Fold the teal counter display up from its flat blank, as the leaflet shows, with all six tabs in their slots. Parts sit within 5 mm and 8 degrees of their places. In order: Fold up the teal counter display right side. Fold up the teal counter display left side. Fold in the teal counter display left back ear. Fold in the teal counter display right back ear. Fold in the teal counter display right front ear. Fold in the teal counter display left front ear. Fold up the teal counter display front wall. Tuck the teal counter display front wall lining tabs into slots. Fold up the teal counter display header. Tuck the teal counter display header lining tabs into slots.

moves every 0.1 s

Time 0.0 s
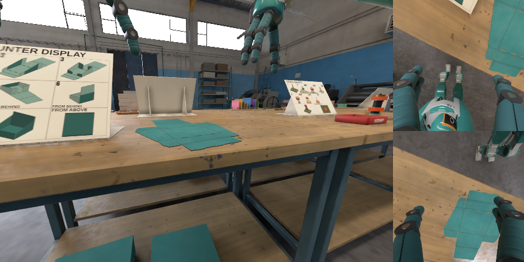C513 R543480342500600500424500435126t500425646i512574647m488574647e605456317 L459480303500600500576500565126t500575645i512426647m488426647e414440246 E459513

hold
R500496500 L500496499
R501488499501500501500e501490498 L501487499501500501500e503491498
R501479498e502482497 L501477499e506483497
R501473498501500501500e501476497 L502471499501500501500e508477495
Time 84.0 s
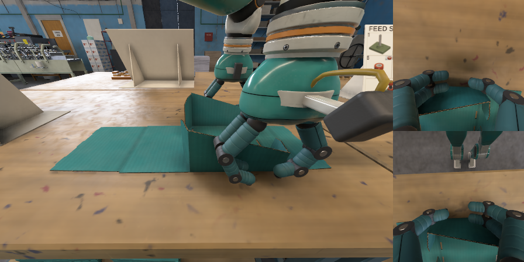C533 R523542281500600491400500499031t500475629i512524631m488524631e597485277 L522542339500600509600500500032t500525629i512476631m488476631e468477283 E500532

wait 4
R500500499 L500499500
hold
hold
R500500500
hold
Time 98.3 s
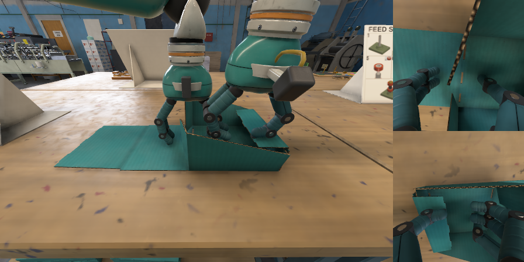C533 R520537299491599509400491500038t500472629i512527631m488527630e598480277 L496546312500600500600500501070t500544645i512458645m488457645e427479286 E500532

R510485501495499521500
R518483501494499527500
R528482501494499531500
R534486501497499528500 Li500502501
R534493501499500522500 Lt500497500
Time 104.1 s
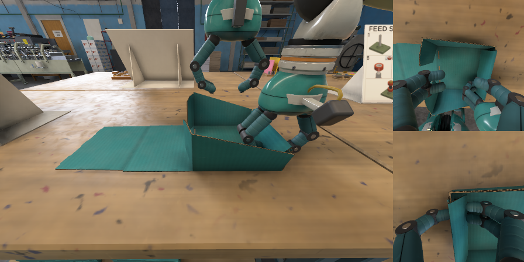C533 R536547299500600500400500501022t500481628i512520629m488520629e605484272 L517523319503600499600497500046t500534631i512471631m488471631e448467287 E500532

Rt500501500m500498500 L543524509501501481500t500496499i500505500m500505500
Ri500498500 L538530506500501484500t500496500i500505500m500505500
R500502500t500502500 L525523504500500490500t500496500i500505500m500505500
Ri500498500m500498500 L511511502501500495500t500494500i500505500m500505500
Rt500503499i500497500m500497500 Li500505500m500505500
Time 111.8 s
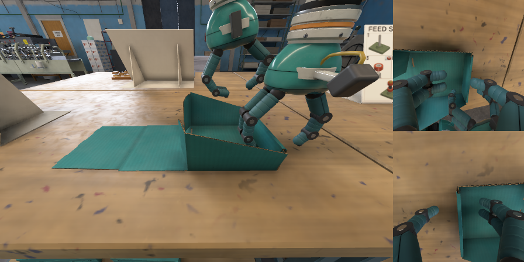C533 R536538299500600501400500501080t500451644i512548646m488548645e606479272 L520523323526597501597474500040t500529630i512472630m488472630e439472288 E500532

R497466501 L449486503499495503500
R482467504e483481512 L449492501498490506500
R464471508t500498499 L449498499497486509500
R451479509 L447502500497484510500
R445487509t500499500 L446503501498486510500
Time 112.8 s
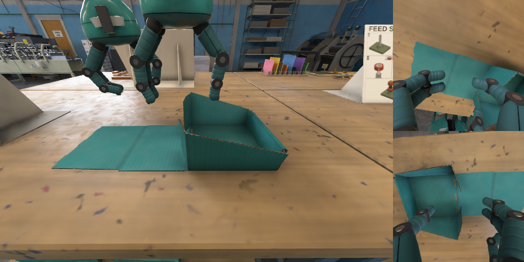C533 R494520306501600500400501501090t500446645i512553646m488553646e562470287 L465524324509600502596491528044t500531630i512470630m488470630e399469276 E500532

R453512506e453501499 L449515500
R472531503e473515498 L449515500
R491547501e493525499 L452517500
R500535501 L466527500
R501512501 L483535501
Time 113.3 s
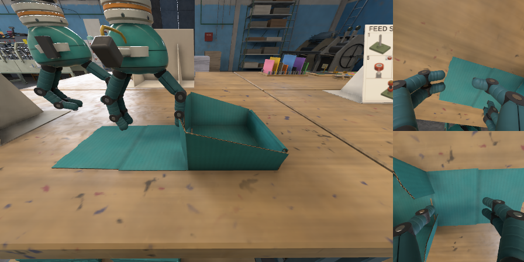C533 R478534308501600500400501501090t500446645i512553646m488553646e549476287 L437535324509600502596491528044t500531630i512470630m488470630e384472265 E500532

L493525501
L498510500
hold
hold
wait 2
R500501499
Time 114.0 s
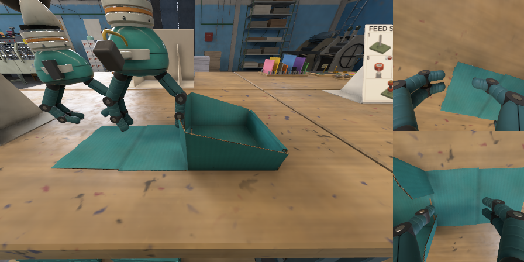C533 R478535308500600500400500501090t500446645i512553646m488553646e549476287 L435541324508600502596491528044t500531630i512470630m488470630e384475265 E500532

hold
R500501499
hold
hold
R500509500
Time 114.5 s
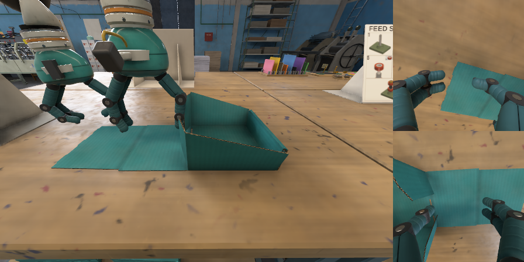C533 R478535308500600500400500501090t500446645i512553646m488553646e549476287 L435541324508600502596491528044t500531630i512470630m488470630e384475265 E500532

R500519500
R500523499
R500521499500499500500
R500516500
R500512500 L500502499
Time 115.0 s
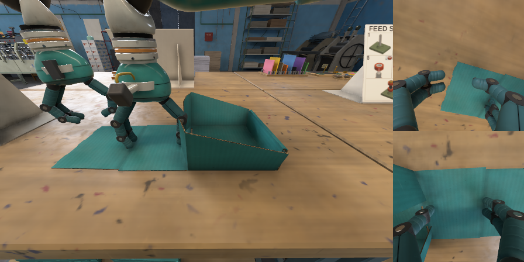C533 R478545308500600500400500500090t500446645i512553646m488553646e549482286 L435541324508600502596491528044t500531630i512470630m488470630e384475265 E500532

R501510500 L501514499
R501510500 L501526499
R501510500 L502525499
R501510500 L502515501
Ri500502501m500501501 L505507501
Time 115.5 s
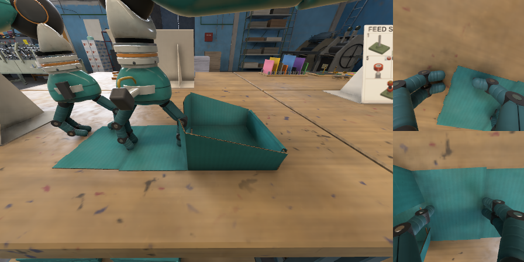C533 R477546308499600501400499500089t500446645i512552646m488552646e549483286 L436550324508600502596492528043t500531630i512470630m488470630e385479266 E500532

L507504501
Rm500502501 L508503501
Rt500500501 L507503501499500499500i500499502m500499502
Ri500503500 L504501502495500495500
Rm500502501 L501499502489500490500
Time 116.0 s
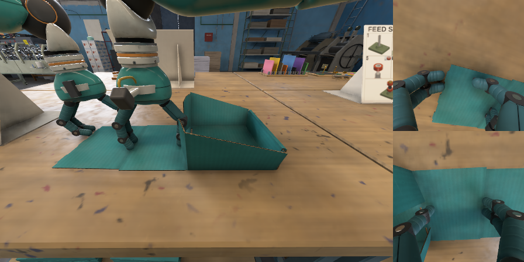C532 R477546308499600501400499500089t500446645i512552647m488552646e549483286 L439550324510599499595491528044t500531630i512470629m488470630e387480268 E500532

L500497502487500488500i500500503m500500502
L501497502487503489500m500500501
Rm500503501 L502498500492512492500m500501500
Ri500504500 L503499497497522495500m500501499
L503500496499525496500i500499502
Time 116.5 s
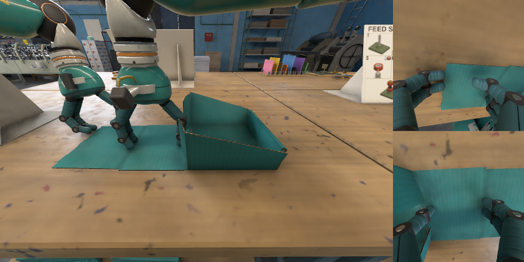C532 R478546308499600501400499500089t500446646i512552647m488552647e549483287 L439548323522595479597481515044t500531630i512470631m488470631e392483271 E500532

L502500497500522496500
Ri500504500 L501498499503514493500
L501495500505505489500
Rt500499500m500503500 L500492500508500485500
Ri500505500 L499490500510499483500i500504500
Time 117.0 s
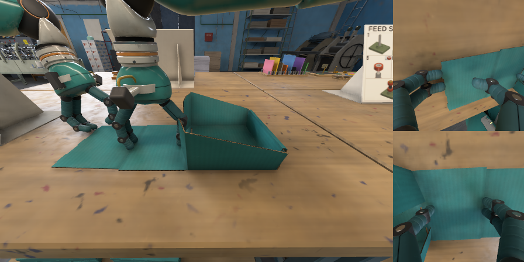C533 R478546308499600501400499500089t500446646i512552647m488552647e549483286 L440545322535592483593464493046t500531630i512466633m488470631e387483267 E500532

Rm500504500 L499489500510498482500i500506499
L500489500509496482500i500507498
L502486501506492485500i500508497
R500511500499500499500 L505483502502489489500i500508497
Ri500506499 L508482502499492494500i500508497
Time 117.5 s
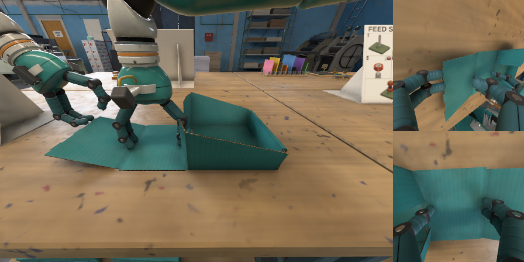C532 R478546308499600500400499500089t500446645i512552647m488552647e550483287 L440537322558582500582442499045t500531630i512468631m488470631e376484255 E500532

Rm500505500 L510483501i500508498
Rt500499500 L512483501i500507498
L513484501i500507499
L515485501500500499500
Ri500507500m500506501 L514488501i500504501
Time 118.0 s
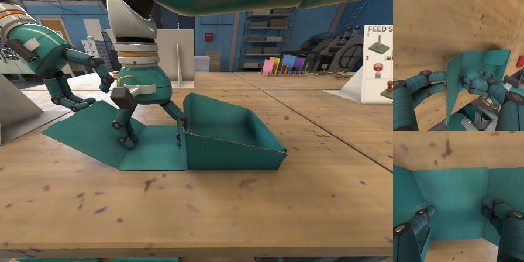C532 R478546308499600501400499500089t500446645i512552646m488552646e550483287 L446527323558581501581442500042t500531630i512474628m488470631e376481256 E500532

L510494501i500502503
Li500500503
R500511500t500498501i500508500m500507500 Li500498504
L500505501i500496504e501498501
Ri500508499 L492516501i500495505
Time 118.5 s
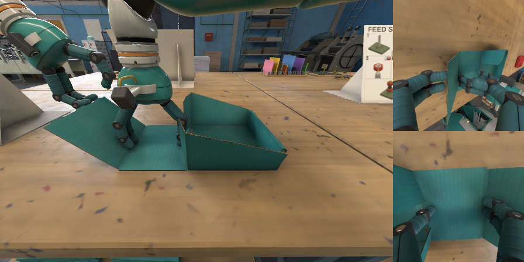C532 R478546308499600500400499500089t500447646i512552647m488552647e550483286 L446527323559581501581441500042t500531630i512474629m488470631e377480257 E500532

R500511500 L484528501499501500500i500495505
Ri500508499m500507499 L483533501499501502500i500495505
Rt500497500 L488531501499501506500
Rm500508499 L492525501499500510500i500500501
Ri500508499 L494521501500500513500
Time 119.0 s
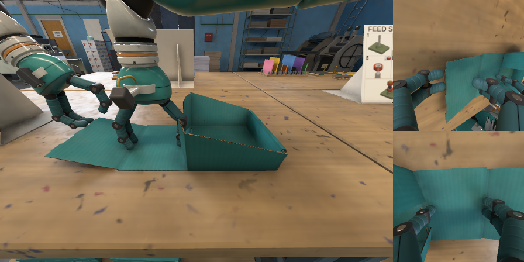C533 R478546308500600500400500500089t500447646i512553646m488553647e549483286 L439541323549587500587451500045t500531630i512468633m488470631e376483256 E500532

Rt500497499 L496518500500500518500i500502498
R500507500 L499515500499500520500
R500487500t500496499 L500509501500500513500i500501498
R499464500 L500504501500500505500
R499446500t500501500i500498500m500500499 Li500500499
